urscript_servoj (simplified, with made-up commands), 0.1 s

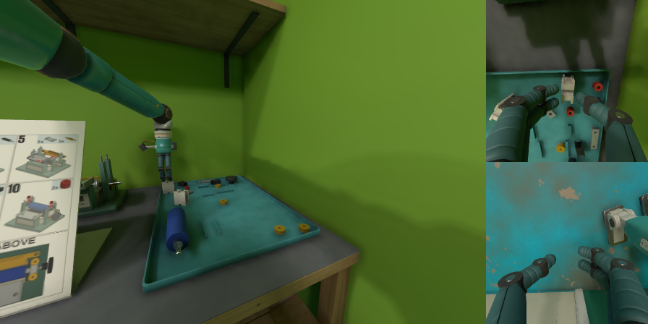R joints -1 34 -76 53 -31 -18 37, -83 -337 346, 0 0 -100, 34 94 0, 33, tips 0 -26 146, 12 24 147, -12 24 147. L joints 68 97 -81 55 -62 71 34, 383 710 872, 0 0 -100, 43 90 0, 24, tips 0 22 146, 12 -20 146, -12 -19 146. Torso joints 449. Base. Head 46 11. Camera 170 67 1047, 68 71 -19, 72 -70 0
right: servoj([-0.0220, 0.5911, -1.3198, 0.9207, -0.5354, -0.3214, 0.6447])
right: rq_move(189)
right: set_thumb([0.000, -0.026, 0.146])
right: set_index([0.012, 0.024, 0.147])
right: set_middle([-0.012, 0.024, 0.147])
left: servoj([1.1899, 1.6969, -1.4224, 0.9603, -1.0797, 1.2352, 0.6017])
left: rq_move(206)
left: set_thumb([0.000, 0.022, 0.146])
left: set_index([0.012, -0.020, 0.146])
left: set_middle([-0.012, -0.019, 0.146])
set_torso([0.449])
set_base([0.000, 0.000, 0.0000])
set_head([0.8012, 0.1921])

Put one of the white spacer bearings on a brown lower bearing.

right: servoj([-0.0222, 0.5911, -1.3191, 0.9208, -0.5365, -0.3211, 0.6451])
right: rq_move(188)
left: servoj([1.1631, 1.6592, -1.4246, 0.9186, -1.0652, 1.2098, 0.5792])
left: rq_move(190)
left: set_thumb([0.000, 0.026, 0.146])
left: set_index([0.012, -0.024, 0.146])
left: set_middle([-0.012, -0.024, 0.146])
set_base([0.000, 0.000, 0.0001])
set_head([0.8012, 0.1907])
